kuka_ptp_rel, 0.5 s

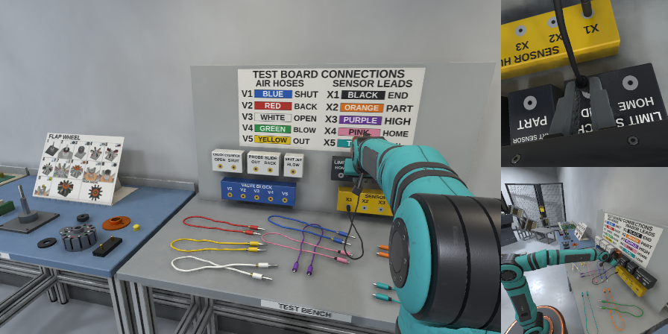R joints 4 -1 100 -3 30 4, 819 -61 189, 76 -8 -64, 11 99 0, 13. Base. Camera -167 163 563, 93 14 -33, 14 -99 -1

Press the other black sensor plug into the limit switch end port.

PTP_REL {A1 -0.12, A2 0.71, A3 -0.73, A4 -1.01, A5 -0.38, A6 1.30}
GRIP(0.1)
